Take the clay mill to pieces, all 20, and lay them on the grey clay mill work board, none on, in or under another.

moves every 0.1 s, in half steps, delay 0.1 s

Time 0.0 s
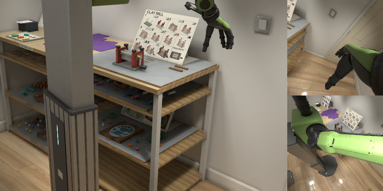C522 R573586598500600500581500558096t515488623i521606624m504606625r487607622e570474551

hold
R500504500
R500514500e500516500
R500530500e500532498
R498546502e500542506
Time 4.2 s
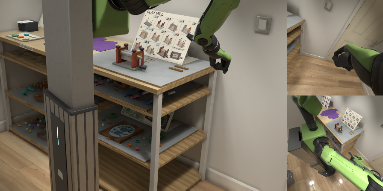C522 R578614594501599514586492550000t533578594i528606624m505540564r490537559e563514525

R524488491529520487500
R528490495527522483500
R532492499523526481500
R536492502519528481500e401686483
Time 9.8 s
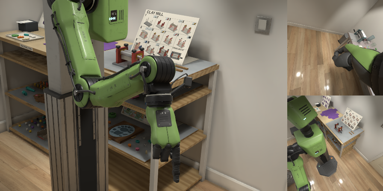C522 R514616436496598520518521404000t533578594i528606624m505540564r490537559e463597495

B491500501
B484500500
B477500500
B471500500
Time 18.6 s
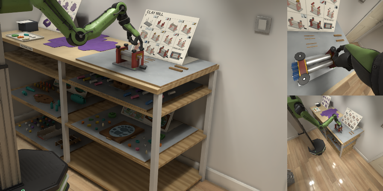C522 R486626739479598501598521497000t533578594i527610619m505540564r490537559e420603696

R517498517500494500500i502498502
R509498520500490500500i502498501
R499498524500486500500i502498501
R489500527500486500500i503498501
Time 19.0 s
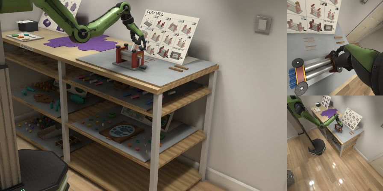C522 R490626741479598500598521500000t533578594i525612620m505540564r490537559e422600699

R477500521500488498500i503494503
R469498513500490498500i503492504
R466500500i503490505
R469500489500500502500i501489505
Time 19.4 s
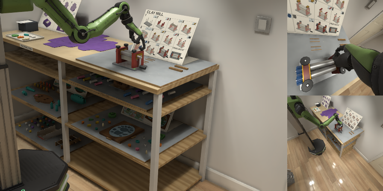C522 R488626745480598498598520508000t533578594i530617618m505540564r490537559e421601700

R477502479500508502500i498490504
R487500475500512500500i498494502
R501500474500514500500i498497501
R511500479500514500500i498503499
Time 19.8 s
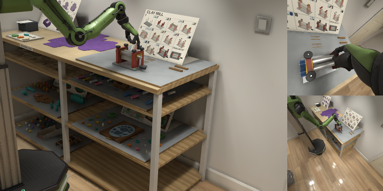C522 R483625742480598499598520505000t533578594i531605623m505540564r490537559e418604697

R519500487500512502500i498505498
R524498493500508500500i498503499
R526498503500502500500i500504498
R525500511500498500500i501505498
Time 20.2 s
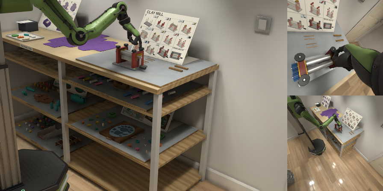C522 R486625739479598501598521496000t533578594i528605623m505540564r490537559e420602696

R517500519500492500500i502506498
R509500526500488500500i503507498
R499500528500486500500i503505498
R489500529500484500500i504502499
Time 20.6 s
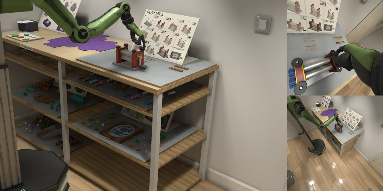C522 R490625741479598500598521500000t533578594i526612621m505540564r490537559e422600699

R477500521500486500500i504499500
R470500511500490500500i504498501
R470500499500496500500i502497501
R473500489500502500500i499494503
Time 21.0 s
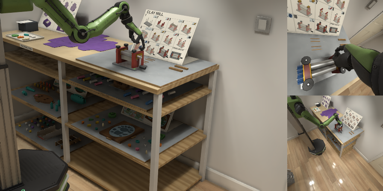C522 R487625745479598498597521508000t533578594i532617618m505540564r490537559e421601700

R481500481500508500500i498495502
R489500474500512500500i497492504
R499500472500514500500i493494503
R511502469498516502500i490494503
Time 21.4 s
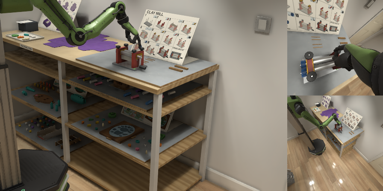C522 R483625743480598499598520506000t533578594i537612620m505540564r490537559e418604698

R523504473498516502500i490498501
R529500485500512500500
R518500497i500503499
Ri502504499
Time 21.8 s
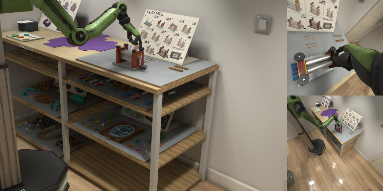C522 R487626739479598501598521496000t533578594i527606623m505540564r490537559e420602696

hold
R500498498
Ri501501499
hold
